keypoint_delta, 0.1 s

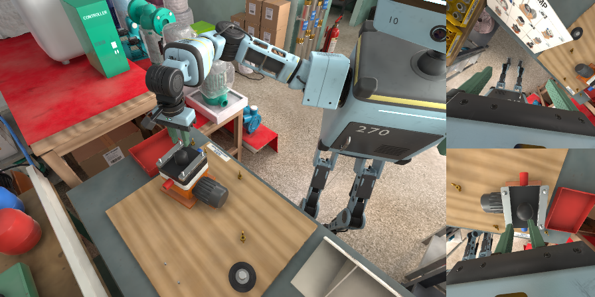R -149 512 502, 1 100 -1, -92 1 39, 30. L 414 294 242, 0 100 0, -96 0 28, 110. Base. Camera 772, -3 74 67, 100 3 0

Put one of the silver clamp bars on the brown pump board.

R471506531499500499502500505 L500500500 B500500500
